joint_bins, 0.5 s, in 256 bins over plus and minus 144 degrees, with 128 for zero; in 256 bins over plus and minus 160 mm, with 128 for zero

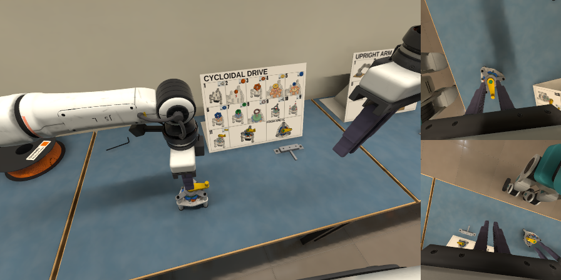R joints 103 74 -77 125 109 -109 41, 329 -311 303, 0 0 -100, -25 97 0, 13. L joints 87 16 -93 100 -94 87 -7, 400 10 135, 0 0 -100, 100 -4 0, 30. Torso joints 385. Base. Head -9 48. Camera 148 -12 572, 66 -10 -74, -15 -99 0

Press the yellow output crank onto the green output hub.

128 128 128 128 128 128 128 26 131 134 131 134 132 131 128 139 128 128 128 128 128 128
